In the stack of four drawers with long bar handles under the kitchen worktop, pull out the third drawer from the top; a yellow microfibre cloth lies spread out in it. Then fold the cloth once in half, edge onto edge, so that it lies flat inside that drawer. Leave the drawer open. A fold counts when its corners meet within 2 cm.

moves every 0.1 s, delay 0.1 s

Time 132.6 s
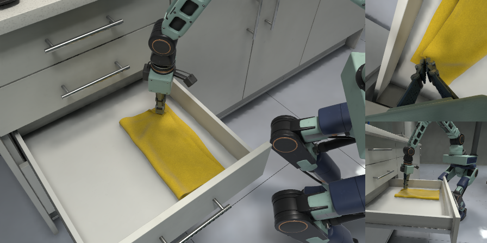C549 R480693431491599512487510401003e534553407

R500500500
hold
R501500502499499500500
R503500503
R504500504
R504501503
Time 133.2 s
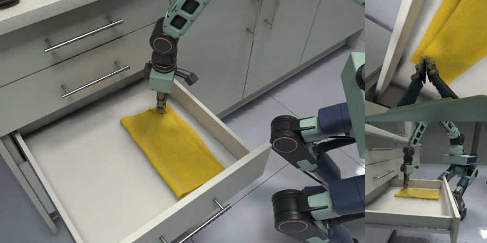C549 R481693431491599511487509401003e535553408

R504503503
R503504503
R503505503
R502504502
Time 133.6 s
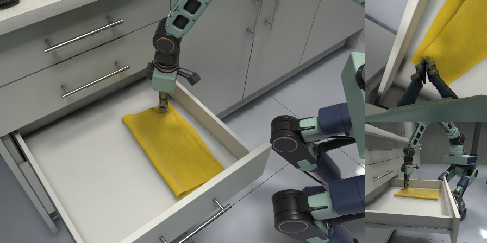C549 R483695433491599511487509401003e535553409

hold
hold
hold
R500496499
R500492499
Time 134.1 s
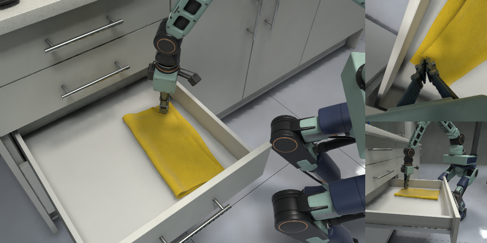C549 R483695433491599511487509401003e535553410

R499488498
R499486497500500499500
R499483496
R500483496
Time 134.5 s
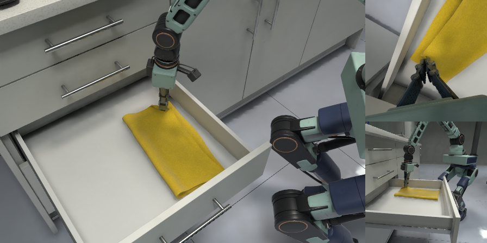C549 R483690432491599511487510401003e536550409

R501485496
R500486497
R500488499
R501492500
